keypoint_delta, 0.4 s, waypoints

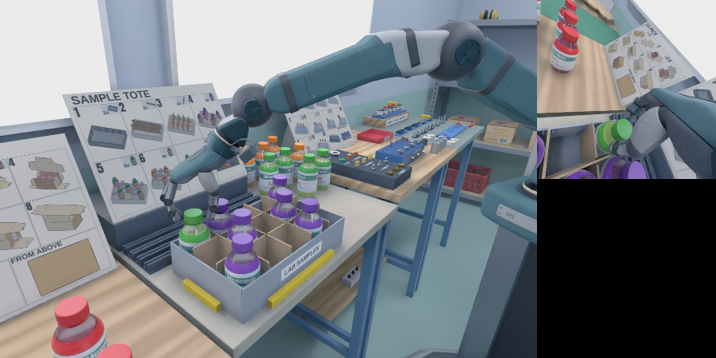R -138 304 566, 0 100 0, -100 0 -6, 48, tips 15 15 124, 21 78 125, 4 78 125. Base. Camera 412, 1 37 93, 100 -3 0

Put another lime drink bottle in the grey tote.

R500497500504499500495499500t500499500i500503500m500502500 B500500500
